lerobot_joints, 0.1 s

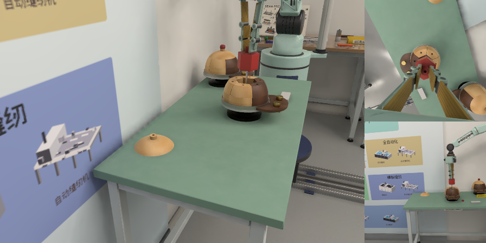R joints 22 30 89 0 62 26, 769 -293 284, -1 0 -100, -74 -68 0, 25. Torso joints 41. Base. Camera 1923 -396 512, -90 -12 -43, -12 99 -2
{"j1.pos": 21.6, "j2.pos": 30.0, "j3.pos": 88.8, "j4.pos": -0.1, "j5.pos": 61.7, "j6.pos": 25.9, "grip.pos": 14, "t1.pos": 41.0, "forward.pos": 0.0, "left.pos": 0.0, "turn_left.pos": 0.0}

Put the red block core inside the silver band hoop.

{"j1.pos": 21.6, "j2.pos": 30.5, "j3.pos": 89.7, "j4.pos": -0.1, "j5.pos": 60.3, "j6.pos": 25.9, "grip.pos": 0, "t1.pos": 41.0, "forward.pos": 0.0, "left.pos": 0.0, "turn_left.pos": 0.0}
